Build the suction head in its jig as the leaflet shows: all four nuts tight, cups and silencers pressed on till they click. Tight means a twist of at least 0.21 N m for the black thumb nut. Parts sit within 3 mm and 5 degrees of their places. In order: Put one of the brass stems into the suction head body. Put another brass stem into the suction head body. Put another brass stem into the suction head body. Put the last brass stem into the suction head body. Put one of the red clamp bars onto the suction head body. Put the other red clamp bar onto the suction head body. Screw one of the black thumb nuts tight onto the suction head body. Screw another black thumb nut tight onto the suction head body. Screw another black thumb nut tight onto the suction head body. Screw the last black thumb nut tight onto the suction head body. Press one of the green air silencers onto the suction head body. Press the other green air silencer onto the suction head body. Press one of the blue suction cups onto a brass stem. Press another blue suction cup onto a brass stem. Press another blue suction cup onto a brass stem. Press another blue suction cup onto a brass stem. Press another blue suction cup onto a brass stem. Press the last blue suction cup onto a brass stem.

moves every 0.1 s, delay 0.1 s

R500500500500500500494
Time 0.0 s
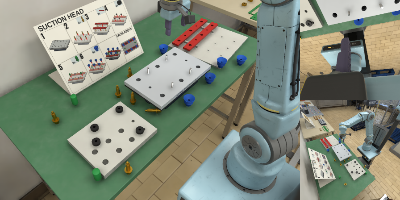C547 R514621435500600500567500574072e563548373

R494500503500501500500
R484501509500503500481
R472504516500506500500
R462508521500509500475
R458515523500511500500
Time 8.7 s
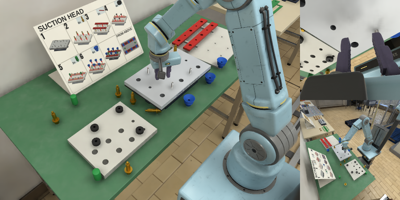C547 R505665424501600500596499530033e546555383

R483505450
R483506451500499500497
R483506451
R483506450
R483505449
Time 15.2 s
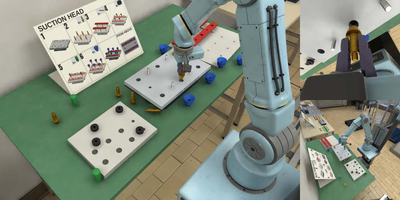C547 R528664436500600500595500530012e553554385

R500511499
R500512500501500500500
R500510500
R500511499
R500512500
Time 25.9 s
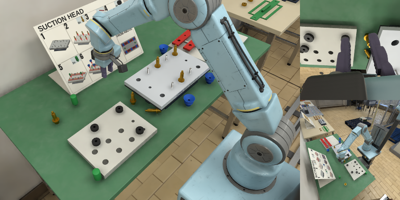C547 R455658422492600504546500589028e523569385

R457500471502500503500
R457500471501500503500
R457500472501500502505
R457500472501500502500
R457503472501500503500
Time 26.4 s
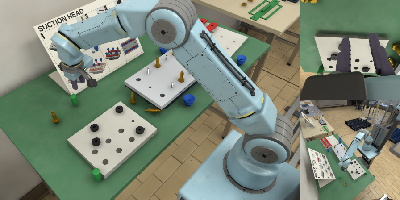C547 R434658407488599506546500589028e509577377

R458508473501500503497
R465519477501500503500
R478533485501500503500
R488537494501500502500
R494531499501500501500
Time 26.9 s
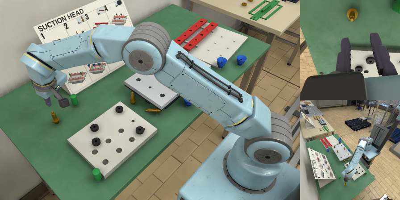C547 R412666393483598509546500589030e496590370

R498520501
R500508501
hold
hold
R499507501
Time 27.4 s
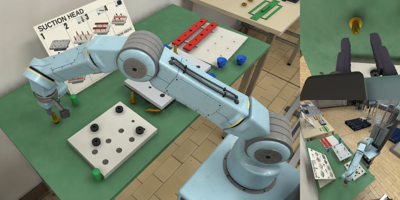C547 R410676392482598509546500589030e493595371

R498515501
R497519502500500501500
R497518502500500501493
R498516503
R498511503
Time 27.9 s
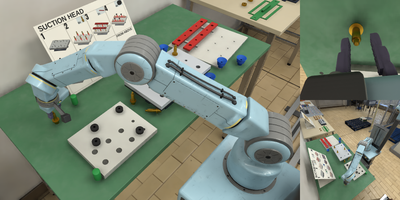C547 R409683393482598509546500589028e491599371

R500505502
hold
hold
R500499500500500500477
hold
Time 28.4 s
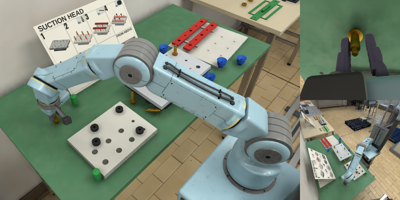C547 R409686394482598509546500589023e491601372

hold
hold
hold
hold
R500498500
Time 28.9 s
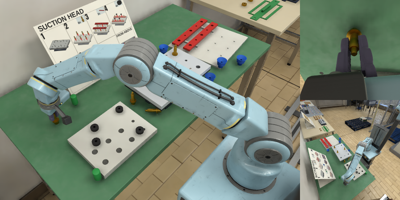C547 R409686394482598509546500589013e491601372

R502489501
R507481503
R523484512
R538493520e525468516
R547494525e530467519
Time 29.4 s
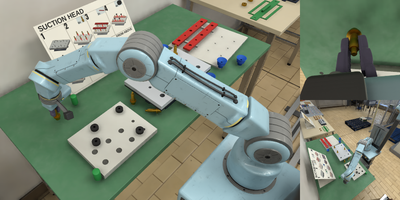C547 R413680396482598509546500589013e494594373

R548491525e531468517
R548487525
R547484525
R545480523
R544477523
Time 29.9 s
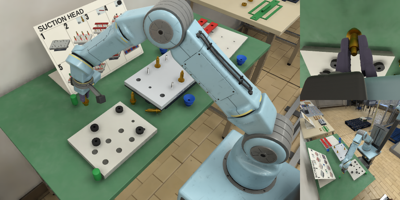C547 R436675409481598509546500589013e511577382

R545477524
R545480523
R546484524
R547487525
R547491525
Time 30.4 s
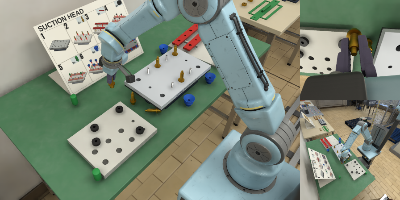C547 R461664422481598509546500589013e531564387

R546495524
R537501519
R525506513
R512505507
hold
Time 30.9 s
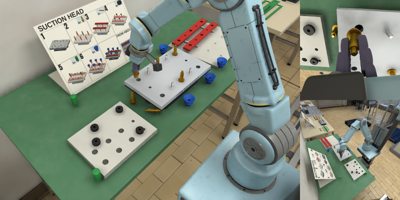C547 R484661434481598509546501589013e544560391

R500500500
hold
R500501500
R500506501501500499500
R500511501
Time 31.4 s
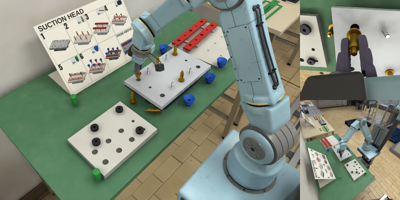C547 R486663435482598509546501589013e544560391

R500512501
R500511500
R500511500
R500512500
R501508500
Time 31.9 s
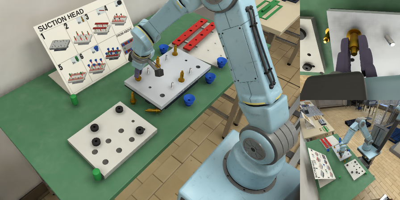C547 R485670435482598510546499589013e541562394

hold
hold
hold
R500502500500500500514
R500502500500500500510
hold
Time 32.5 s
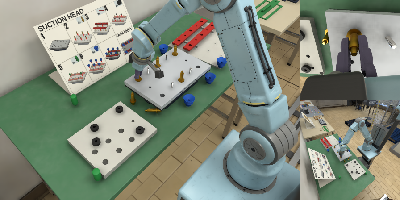C547 R486671435482598510546499589015e541563394

hold
R501497499
R503494496
R506488494500500500503
R510482493
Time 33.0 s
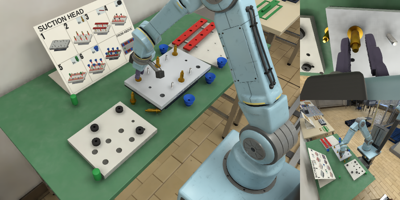C547 R487669434482598510546499589023e541562393

R509484493499504499500
R503492495498511499500
R498499497497516499500
R497501497498518499500
R496501496498519498505
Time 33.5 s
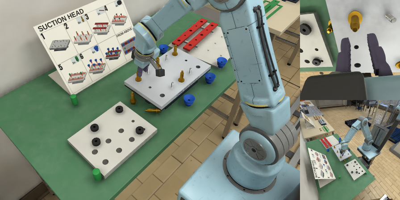C547 R489664432485598510561501579026e544558388

R495502496498519498500
R495503496498518499500
R495502495499518499497
R495502495499518499500
R494503495499518499500
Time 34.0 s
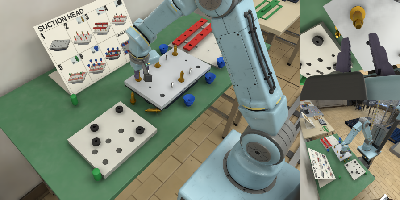C547 R486665429491599512585501553028e537559383

R494504495499519499500
R494504495499518499500
R495503495500518499500
R496503496500518499504
R496503496500519499500
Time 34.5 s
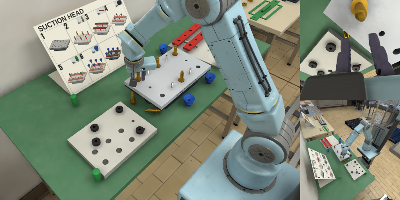C547 R483667426497599513598500520028e530561379

R496504496500519499500
R496504496501518499500
R496503496501518499500
R496503496501518499500
R496504496501518499500
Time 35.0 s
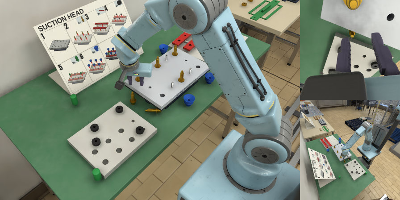C547 R481669424504599513599498485032e524564374

R496504497502518499503
R496505497502518499500
R496505496502518499500
R496504497502518500495
R497504497502518500500
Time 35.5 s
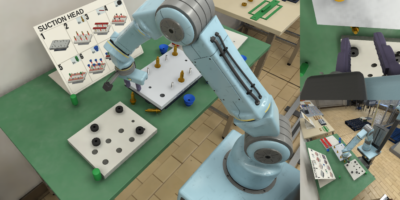C547 R479671422510598515588498452035e517567369

R498504497503518499500
R499507498502514499500
R500511500501508500500
R500510501
R500505500
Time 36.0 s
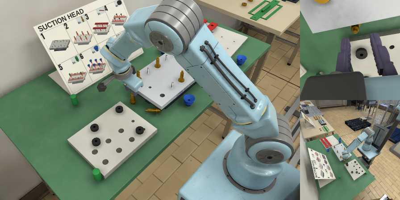C547 R478674421514598515574500433030e511571366

R500501500
hold
hold
R501507501
R502514502
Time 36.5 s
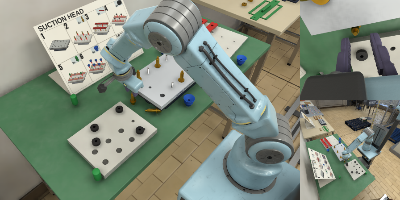C547 R478676422514598515574500433030e511572366

R502517503
R503518503500500500493
R504515502
R503510501
R501505500
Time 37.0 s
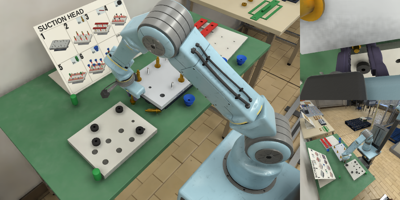C547 R480684423514598515574500432023e507576369

hold
hold
R500499500500500500477
hold
R500500500
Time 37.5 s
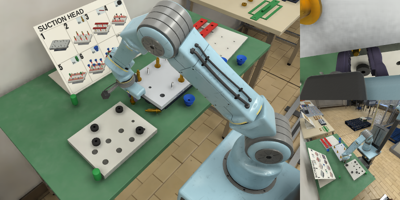C547 R480685423514598515574500432019e507576370

hold
hold
hold
R500499500
R499495499
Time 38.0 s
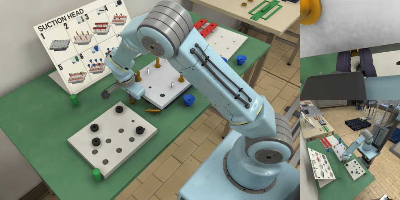C547 R480685423514598515574500432012e507576370

R499490498
R498484498
R497478498
R498466498
R501456499
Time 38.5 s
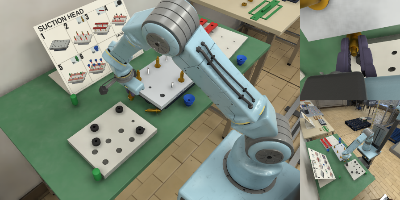C547 R479677422514598515574500432012e510573367

R507451503
R514454508
R528467515
R540483521
R547494525
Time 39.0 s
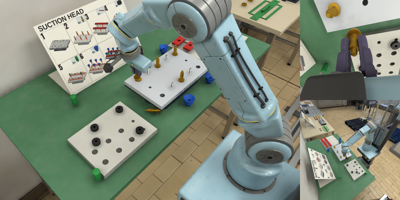C547 R486656425514598515574500433012e523562364

R548499525
R548500525
R547500525
R547500525
R548501525
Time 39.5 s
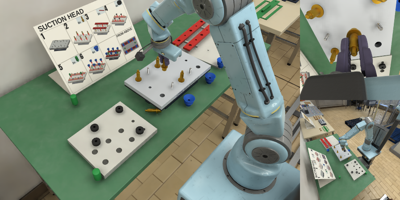C547 R514654440514598515574500433012e534557372

R547503525
R548505525
R547510525
R544513523
R533515518
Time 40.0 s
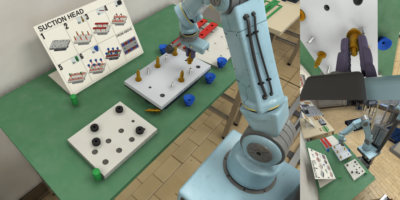C547 R537657453514598515574500433012e542556382

R522514511
R511508505
R503502502
R500500500
hold
R500501500
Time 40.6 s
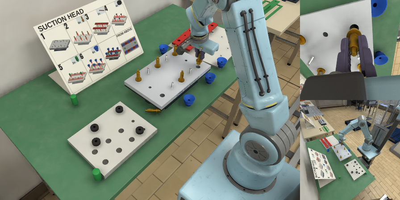C547 R548662459514598515574500433012e544559389

R500506500
R500511500
R500512500
R500510499
R500511500
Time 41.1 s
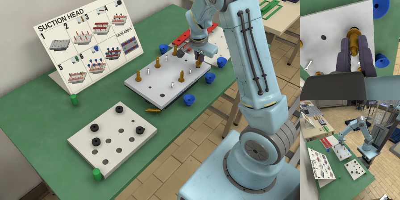C547 R548666459514598515574499432012e543560391

R500512500
R500508500
hold
hold
R499502500500500500514
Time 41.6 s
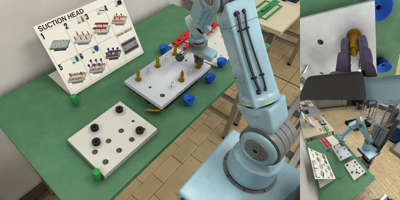C547 R548670459514598515574500432012e542562394

R499502500500500500510
hold
hold
R500497500500500500503
R499492501
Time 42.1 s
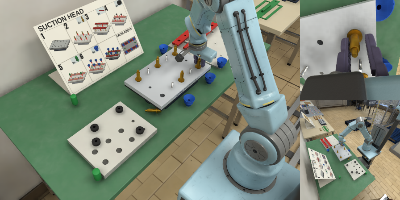C547 R548671459514598515574499432023e542562394

R498485501
R499478501
R497472497501501499500
R490466491502503498500
R479471482503505498505
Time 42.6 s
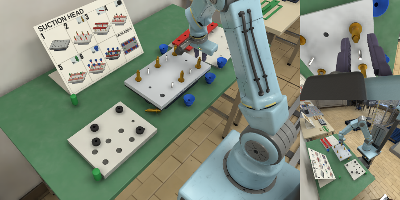C547 R548663459515598515574499432026e544558388

R469483474504505498500
R464494468504505498500
R461499465503505498500
R461500465503505498500
R461500466503505498500
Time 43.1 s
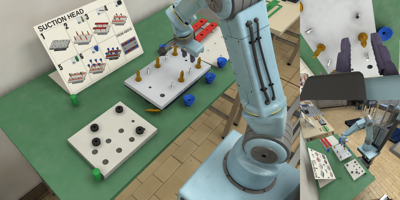C547 R533653446519596520568502426031e539554371

R461500466504504498500e488501475
R461500466504504498500
R460500465503504498500
R460500465503504499500
R462505466504505499504
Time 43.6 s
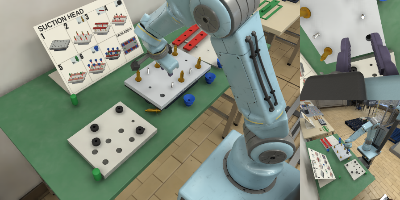C547 R509652425525593525561505421031e531555357

R465513469504505498500
R472527476504505498500
R484541487504505499500
R494549495504505499500
R499550500504504499500
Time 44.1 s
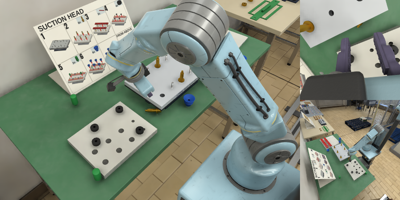C547 R493664411530590530553510416035e516564346

R502544501503503499500
R504533503502502499503
R503519503
R502508501500500500497
hold
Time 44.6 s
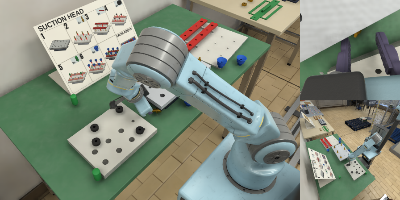C547 R494684411534588533549514414038e502578347

hold
hold
hold
hold
R502507503500499501500
R504514506
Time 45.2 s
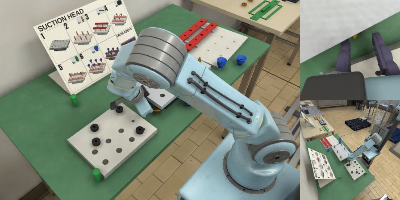C547 R494684411534588533549513414032e502578347

R505514507
R504511504
R502507499498496499500
R501503494497492498496
R501501492497491499500
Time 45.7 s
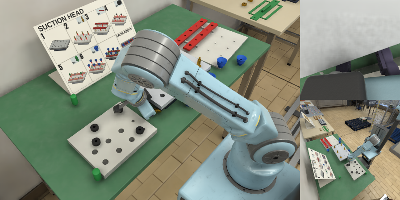C547 R496691413533589533553512416032e500581350

R502501492496491499493
R503502493496491498500
R503502493497491498489
R504502493497491498500
R504501494497491498486
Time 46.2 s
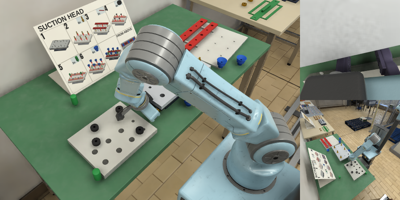C547 R497692409530590533565506425032e502579350

R504501495497491498500
R504501495498491498500
hold
hold
R500500500500500500500
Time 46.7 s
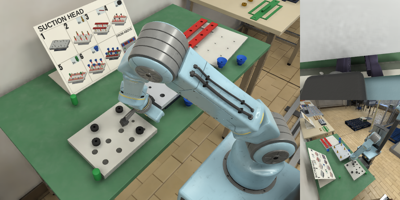C547 R499692407528590533576500435018e503577350

hold
hold
R501500501
R501500501500500500482
R501500501
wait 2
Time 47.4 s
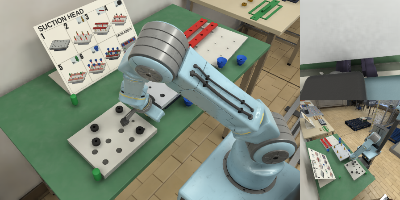C547 R500692407528590533576500435013e503577350

hold
hold
hold
hold
R496495496498500502500
R493490491495500504500
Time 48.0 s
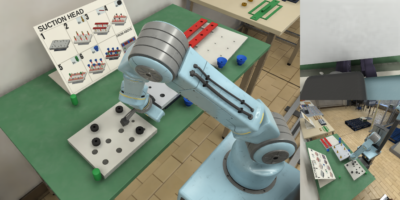C547 R500692407528590533576500435012e503577350

R492488490492500507500
R492488491489500509500
R492488491487500511500
R491488489486500512500
R489489488487499511500
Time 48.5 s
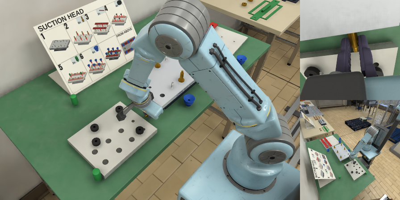C547 R496686402515597518576500435012e515567360

R488488488489499509500
R493482492494495503500
R498474497498490497500
R502467500500482491500
R503462501501475487500
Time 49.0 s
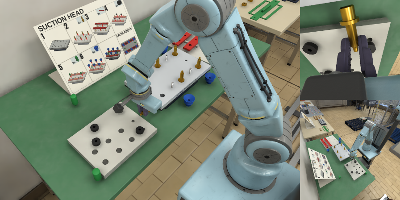C547 R492677397505600503581498441012e527559366

R503460501500472485500
R502460501499472484500
R502460501498473483500
R503460500496473483500
R503459500494473483500
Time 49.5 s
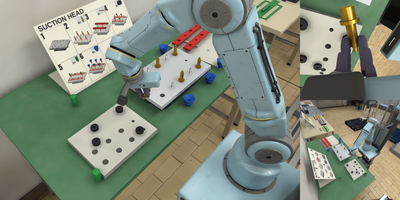C547 R493658398526596509595476482012e533555361

R502460501493474483500
R503460502492475482500
R505460503490475481500
R509467507489476481500
R513475511488477481500
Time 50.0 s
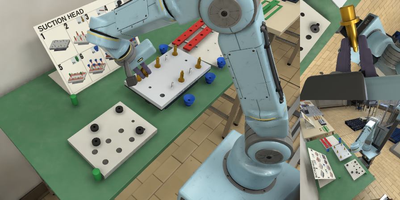C547 R495633399551584517576446537012e535554359

R518486516486478480500
R521495519485478480500
R520506519485480480500
R518515517484481480500
R513526512483482480500
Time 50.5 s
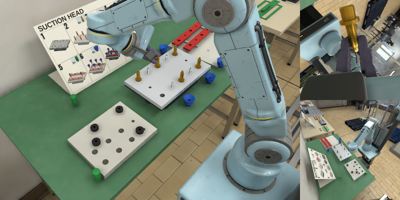C547 R504627407571566523531441575012e533555362

R510533509482483480500
R507537506481485479500
R506537505480486479500
R505536504479487480500
R505536504480489480500
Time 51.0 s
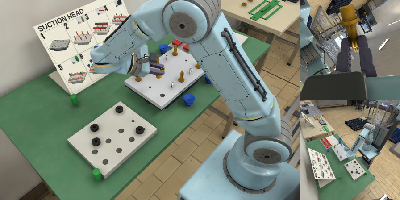C547 R510644412586544527486469594012e518566368

R504532504484492484500e475528514
R503526502489495489500
R502514501494498495500
R500505500
hold
